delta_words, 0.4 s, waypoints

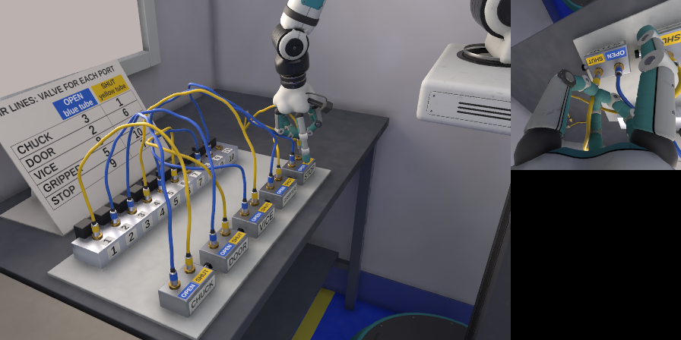R 105 468 1047, 12 98 18, -97 9 21, 0, tips 0 -9 134, 89 -29 145, 5 3 130, -6 8 132, -89 -29 145. Base. Camera 1442, 0 47 88, 100 1 0

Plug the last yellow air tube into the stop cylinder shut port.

R right 2 down 4 away 2 tipaway 1 ccw 2 tipleft 3t500516484i500500500m492492490r510486487l500500500 B500500500
